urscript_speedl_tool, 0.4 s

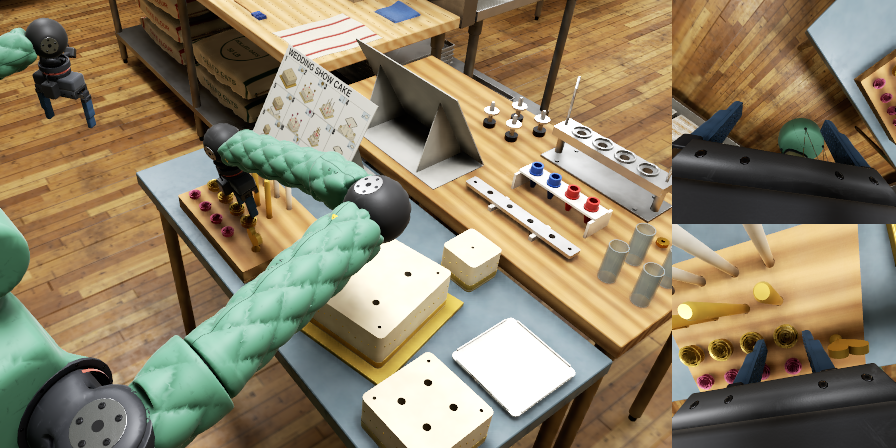R -208 1045 1251, 17 98 12, 58 0 -81, 50. L -644 883 1390, 0 100 0, 95 0 -33, 110. Base. Camera 1151, 1 66 75, 100 -1 0

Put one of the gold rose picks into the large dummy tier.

speedl(in_tool([-0.003, 0.002, 0.010, 0.00, 0.00, 0.00]), a=5) # right
rq_move(139) # right
speedl(in_tool([-0.001, 0.001, -0.001, 0.00, 0.00, 0.00]), a=5) # left
rq_move(0) # left
set_base([0.000, 0.000, 0.000])
